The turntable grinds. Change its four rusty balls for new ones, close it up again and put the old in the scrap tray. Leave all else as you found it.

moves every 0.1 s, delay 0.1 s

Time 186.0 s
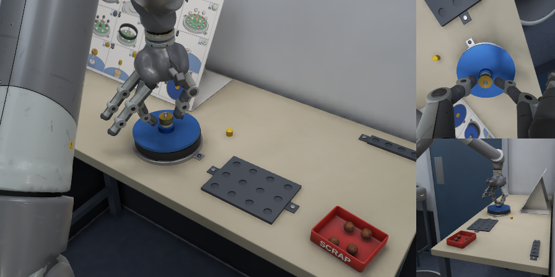C538 R478654471500600501413501451038t500468676i530625656m500529678r470625656e463537386

R500500500500474501500
R500500500500486501500
hold
hold
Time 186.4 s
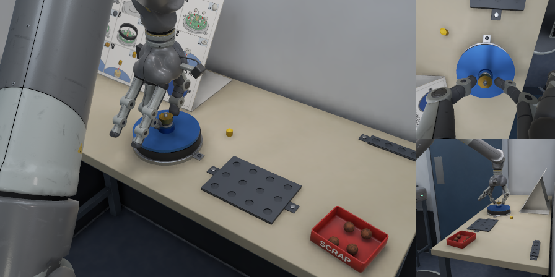C538 R478654471500600500443500418038t500468676i530625656m500529678r470625656e468538385

Rt500502500m500498500e504499499
Rt500505500m500495500
R500500500500501500500t500505500m500495500e506500499
R500500500500502500500t500505500m500495500e507501499
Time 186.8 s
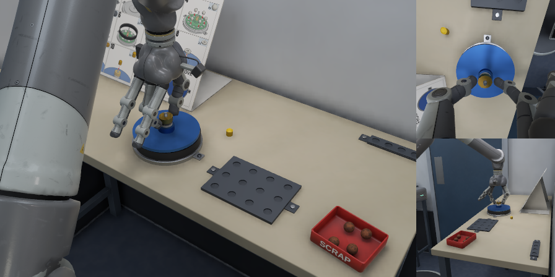C538 R478654471500600500443500418035t500470676i530625656m500527678r470625656e469537385

R500500500500503500500t500500499m500495500e503500499
R500500500500504500500t500503499i500499501m500496499r500499501
R500500500500510500500t500508498i500495504m500488496r500495504
R500501500500518500500t500514496i500493506m500481493r500493506
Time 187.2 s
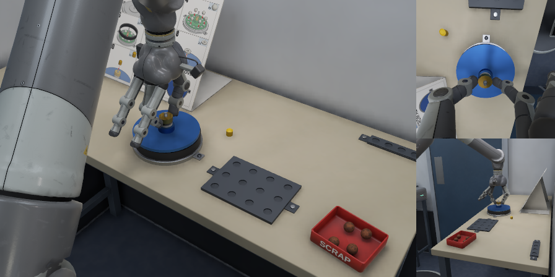C538 R478654471500600500439500420029t500472676i530625657m500524679r470625657e470538385

R500500500500532500500t500515495i500493506m500479491r500493506
R500500500500546500500t500515495i500492506m500478491r500492506
R500500500500553499500i500492506r500492506
R500500500500554499500i500492506m500479492r500492506
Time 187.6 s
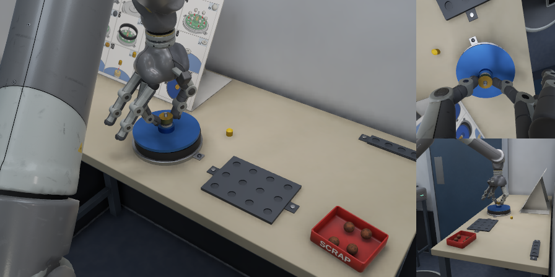C538 R478655471500600500409500458026t500474676i530617663m500522678r470617663e467538385

R500500500500553500500i500492505r500492505
R501500500500553500500i500492505r500492505e482501503
R501500500500554500500i500492505r500492505
R500499500500553500500i500492505r500492505
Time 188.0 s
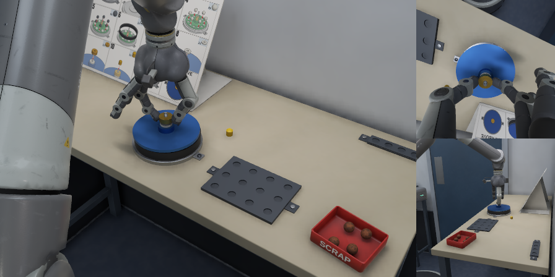C538 R478655471500600500408500539026t500474675i530607670m500523678r470607670e459538387

R500499500500553500500
R500500500500553500500
R500500500500553500500e480505503
R500499499500553500500
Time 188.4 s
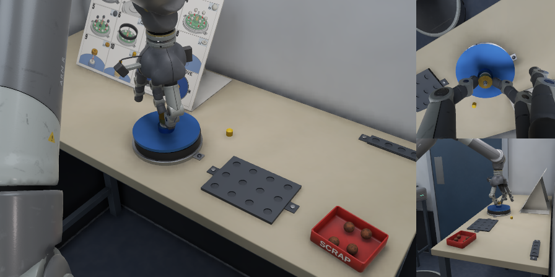C538 R478655471500600500466500594026t500474676i530599675m500522678r470599675e453539388

R500499499500553500500
R501500499500554500500
R500500499500553500500
R500499500499553500500
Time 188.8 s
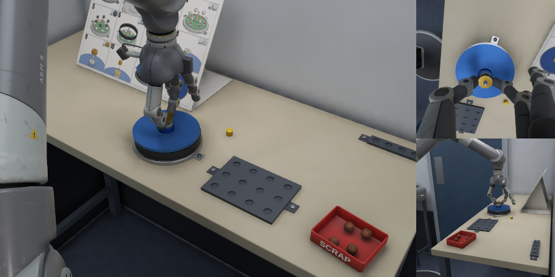C538 R478655471500600500547500588026t500474676i530599675m500522678r470599675e444541389

R500499500499554500500e478511505
R500500499500554499500
R500499499500553499500
R500499499500553500500
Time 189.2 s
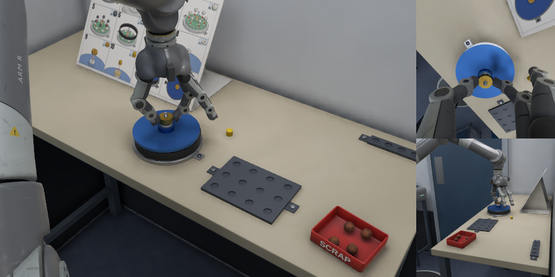C538 R478655471500600500597500524026t500474676i530599675m500522678r470599675e435546391

R500500500500553500500
R500499500500553500500e480517504
R500499500500553500500
R500500500500553500500
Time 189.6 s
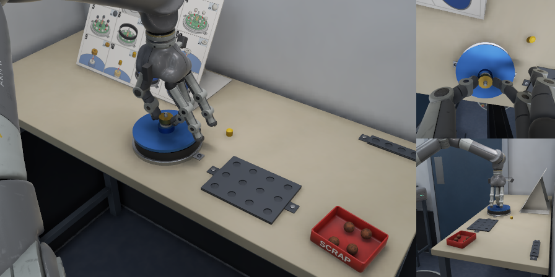C538 R478655471500600500584500445026t500474676i530599675m500522678r470599675e427552393

R500500500500552500500e481521505
R500499500500551500500e479525505
R500499500500551500500
R500499500500553500500
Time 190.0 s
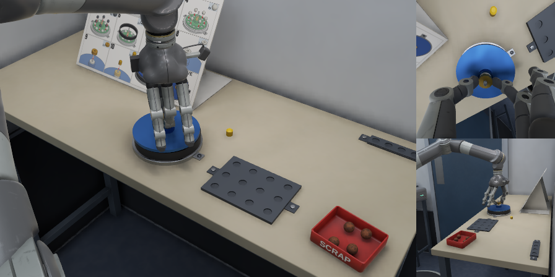C538 R478655471500600500517500402026t500474676i530599675m500523678r470599675e418562396

R500499500500554500500
R500499500500553500500
R500499500500553500500e490527505
R500499500500551500500
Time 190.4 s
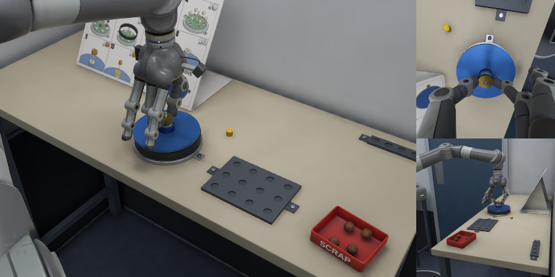C538 R478655471500600500439500421026t500474676i530599675m500523678r470599675e413572398

R500499500500539500500e493527504
R500499500500524500500e495526504
R500500500500512500500
hold
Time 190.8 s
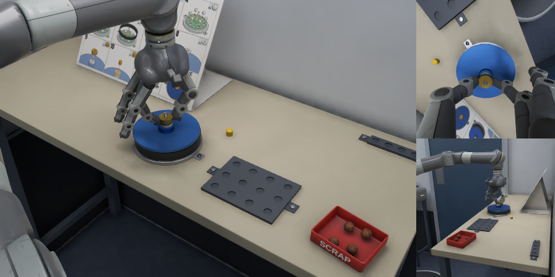C538 R478655471500600500405500469026t500474676i530599675m500523678r470599675e409584399

hold
R500499500t500512496m500483494e501502501
R500499500500499500500t500504499m500493498e500505501
R500499500500498500500t500499500m500501500e500505501
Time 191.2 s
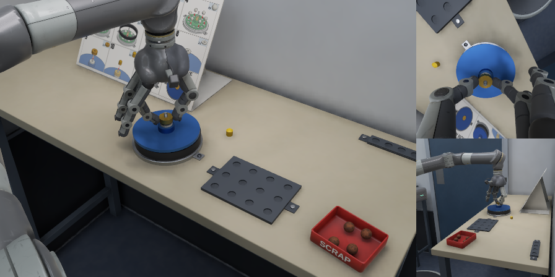C538 R478655471500600500404500473026t500474676i530599675m500523678r470599675e409586400

R500499500500496500500t500498500m500502500
R500500500500490500500t500497500m500503500
R500500500500482500500t500496500m500503500
R500500499500468500500
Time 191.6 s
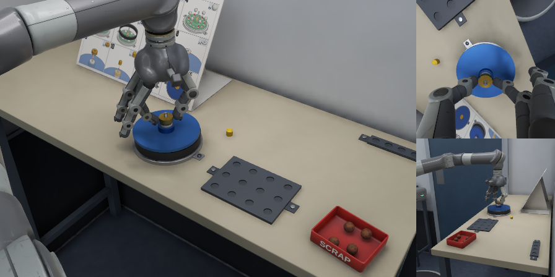C538 R478655471500600500407500465031t500471676i530599675m500525678r470599675e410586400

R500500499500455500500t500499500i500509495m500503500r500509495
R501500499500450500500t500499500i500514491r500514491
R500499499500449500500i500518488r500514491
R500499499500449500500i500516488r500513491e507478496
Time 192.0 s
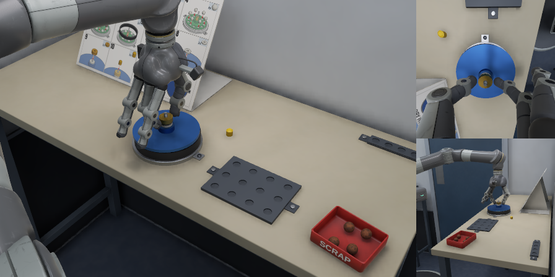C538 R478655471500600500445500416037t500469676i530606671m500529678r470606671e412577398

R501499499500449499500i500512491r500513490
R501500500500449500500i500507494
R500500500500449500500r500505495
R500499500501449500500i500502498r500503497
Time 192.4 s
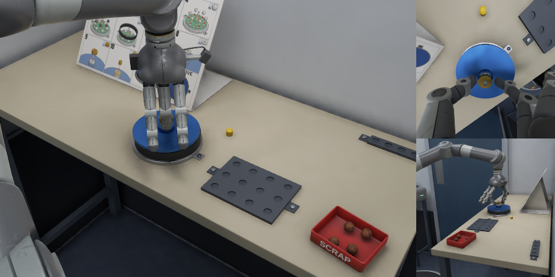C538 R478655471500600499522500402038t500468676i530622659m500529678r470621660e416566397

R500499500501449500500r500504496e513480495
R501499499500449500500r500505496
R501500499500449500500
R500499500500449500500
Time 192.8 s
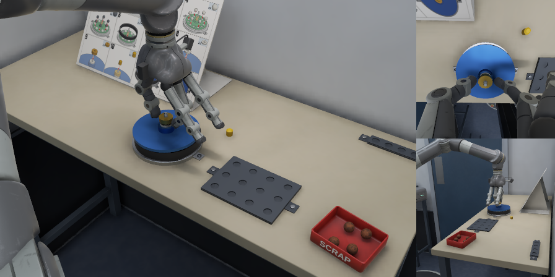C538 R478655471500600500585500447038t500468676i530624657m500529678r470622660e422557394

R500499500500449500500r500501499e516486497
R500500500500449500500
R500500500500449500500
R501499500500450500500
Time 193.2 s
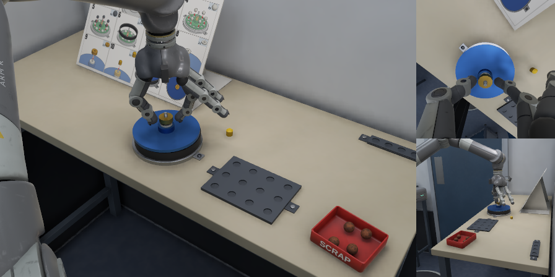C538 R478655471500600500597500525038t500468676i530624657m500529678r470625657e430549392

R501499501500450500500
R500500501500449500500e516491497
R500500500500449500500
R499500500500449500500
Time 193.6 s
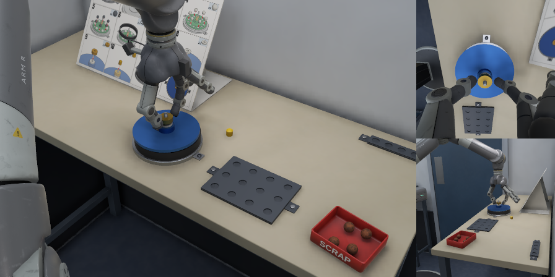C538 R479655471500600500550500586038t500468676i530624657m500529678r470625657e438544391

R500499500500449500500
R500499500500449500500
R500500499500450500500e515495497
R500500500500449500500
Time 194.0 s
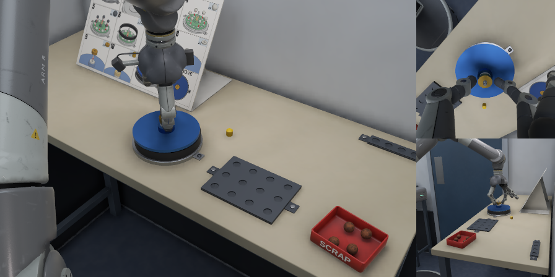C538 R478655471500600500473500596038t500468676i530624657m500529678r470625657e447540389

R499500500500449500500
R500500500500450500500
R500500500500449500500e514498498
R500499500500449500500
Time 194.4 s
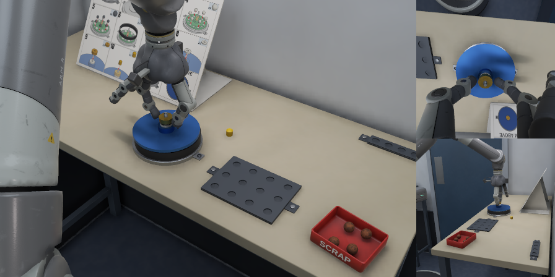C538 R478655471500600500412500548038t500468676i530624657m500529678r470625657e454538387

R499499499500449500500
R500500499500450500500
R500501499499452500500
R500500500499463500500
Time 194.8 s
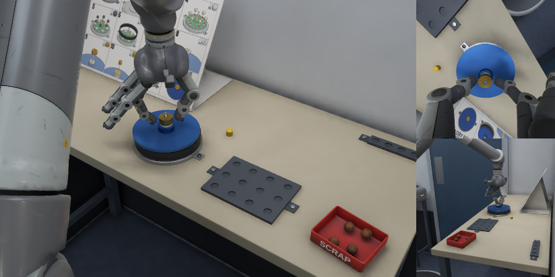C538 R478655471500600501404500471038t500468676i530624657m500529678r470625657e461537386

R500500500500477500500
R500500500500490500500
hold
R500500500500500500500
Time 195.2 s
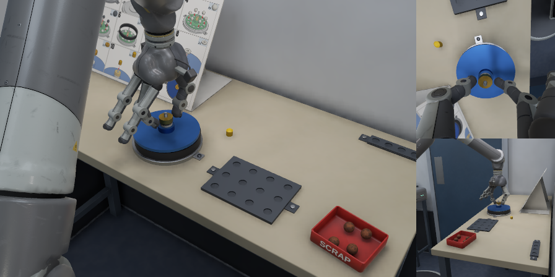C538 R478655471500600500423500436038t500468676i530624657m500529678r470625657e465538386

hold
Rt500505500m500495500
hold
R501500500500501500500t500505500m500495500
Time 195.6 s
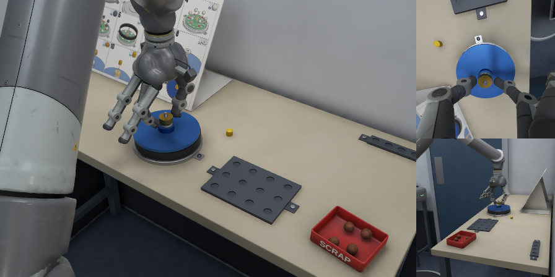C538 R478655471500600500424500436034t500470676i530624657m500527678r470625657e465538386

Rt500505500m500495500
R500500499500501500500t500501500m500499500
R500500499500502500500t500507498i500497502m500489496r500497502
R500500500500504500500t500514495i500493506m500478491r500494505e496500501
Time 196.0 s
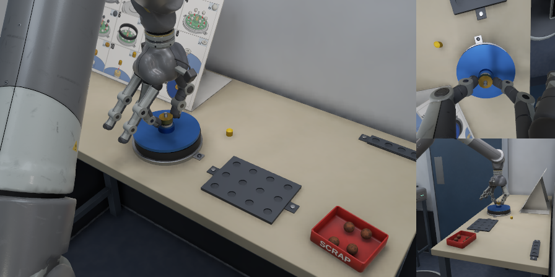C538 R478655471500600500423500437028t500473676i530624657m500524679r470625657e465538386

R500501500500510500500t500520492i500492506m500471487r500493506e494500501
R500500500500518500500i500492506m500472488r500492506
R500500500500532500500i500492506m500472488r500492506
R500500500500545500500i500492505r500492506
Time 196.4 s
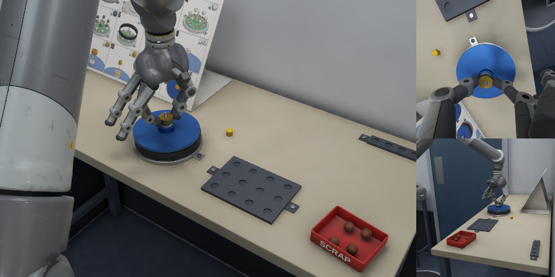C538 R478655471500600500410500456025t500475675i530615664m500523677r470616664e463538386

R500500500500550500500i500492505r500492505e483501503
R500500500500551500500i500492505r500492505
R500500500500551500500i500492505r500492505
R500500500500551500500i500492504r500492505
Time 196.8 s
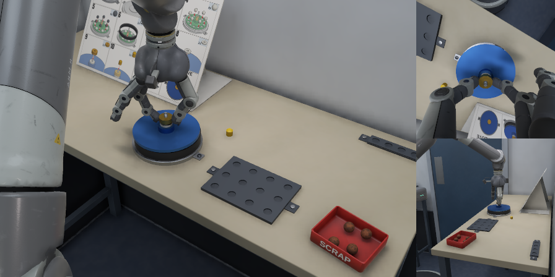C538 R478655471500600500405500531025t500475675i530605671m500523677r470606670e456538388

R500500500500551499500i500492504r500492504
R500500500500551499500i500493504r500495502e480505503
R501500500500551500500
R501499500500551500500r500497501
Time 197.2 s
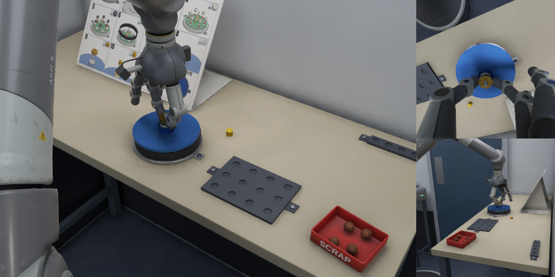C538 R478655471500600500456500590025t500475675i530596675m500523677r470598675e449540389

R501499500500551500500e481507503
R501500500500551500500
R500500500500551500500
R501500500500551500500
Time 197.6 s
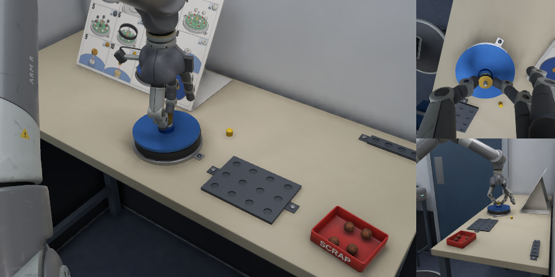C538 R478655471500600500533500594025t500475675i530595677m500522677r470595676e441543390

R501500499500551500500
R500499499500551500500e479512505
R500500499499551500500
R500500499499551500500
